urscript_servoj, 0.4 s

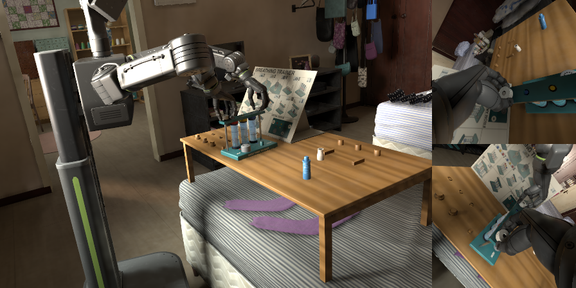R joints 112 48 -116 132 62 -56 67, 441 -99 374, -3 -2 -100, 89 45 -4, 22, tips 12 26 103, 18 60 105, 3 61 105, -11 56 102, -23 58 92. L joints 101 15 -108 78 90 -44 23, 601 -43 375, -2 2 -100, -73 69 3, 21, tips 13 -24 104, 20 -57 105, 5 -58 106, -8 -33 51, -18 -33 46. Torso joints 675. Base. Camera 107 -1346 698, 22 92 -31, 96 -26 -10
servoj([1.9610, 0.8406, -2.0162, 2.2978, 1.0862, -0.9770, 1.1717]) # right
rq_move(186) # right
set_thumb([0.012, 0.026, 0.103]) # right
set_index([0.018, 0.060, 0.105]) # right
set_middle([0.003, 0.061, 0.105]) # right
set_ring([-0.011, 0.056, 0.102]) # right
set_little([-0.023, 0.058, 0.092]) # right
servoj([1.7695, 0.2596, -1.8874, 1.3573, 1.5756, -0.7731, 0.4071]) # left
rq_move(189) # left
set_thumb([0.013, -0.024, 0.104]) # left
set_index([0.020, -0.057, 0.105]) # left
set_middle([0.005, -0.058, 0.106]) # left
set_ring([-0.008, -0.033, 0.051]) # left
set_little([-0.018, -0.033, 0.046]) # left
set_torso([0.675])
set_base([0.000, 0.000, 0.0000])

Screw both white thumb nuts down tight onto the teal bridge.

servoj([2.1129, 0.4432, -2.1318, 2.2353, 1.2413, -1.4249, 2.2608]) # right
rq_move(233) # right
set_thumb([0.014, 0.037, 0.100]) # right
set_index([0.018, 0.053, 0.104]) # right
set_middle([0.003, 0.056, 0.104]) # right
servoj([1.5483, 0.0950, -1.5304, 0.7678, 2.0907, -1.2615, -1.1106]) # left
rq_move(236) # left
set_thumb([0.014, -0.037, 0.101]) # left
set_index([0.019, -0.049, 0.104]) # left
set_middle([0.005, -0.049, 0.103]) # left
set_ring([-0.009, -0.033, 0.049]) # left
set_little([-0.018, -0.033, 0.044]) # left
set_base([0.000, 0.000, -0.0004])
